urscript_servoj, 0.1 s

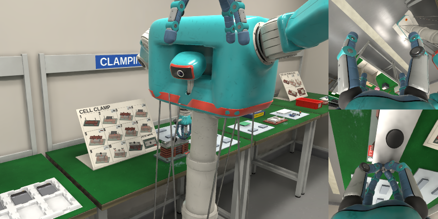R joints -43 64 -86 106 127 49 56, -259 -350 90, 0 0 -100, -53 -85 0, 12, tips 0 -12 123, 13 0 122, 0 13 123, -11 0 123. L joints 88 73 -51 96 -73 115 -42, 426 336 615, 0 0 -100, 0 -100 0, 126, tips 0 73 123, 73 0 123, 0 -73 123, -73 0 123. Torso joints 681. Base. Camera 778 636 614, -65 -72 -25, -75 67 2
servoj([-0.7590, 1.1253, -1.5089, 1.8554, 2.2086, 0.8627, 0.9794]) # right
rq_move(232) # right
set_thumb([0.000, -0.012, 0.123]) # right
set_index([0.013, 0.000, 0.122]) # right
set_middle([0.000, 0.013, 0.123]) # right
set_ring([-0.011, 0.000, 0.123]) # right
servoj([1.5273, 1.2771, -0.8880, 1.6777, -1.2691, 2.0064, -0.7318]) # left
rq_move(0) # left
set_thumb([0.000, 0.073, 0.123]) # left
set_index([0.073, 0.000, 0.123]) # left
set_middle([0.000, -0.073, 0.123]) # left
set_ring([-0.073, 0.000, 0.123]) # left
set_torso([0.681])
set_base([0.000, 0.000, 0.0000])

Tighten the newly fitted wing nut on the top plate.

servoj([-0.7606, 1.1271, -1.5084, 1.8593, 2.2088, 0.8648, 0.9811]) # right
rq_move(220) # right
set_thumb([0.000, -0.016, 0.123]) # right
set_index([0.017, 0.000, 0.122]) # right
set_middle([0.000, 0.016, 0.123]) # right
set_ring([-0.015, 0.000, 0.124]) # right
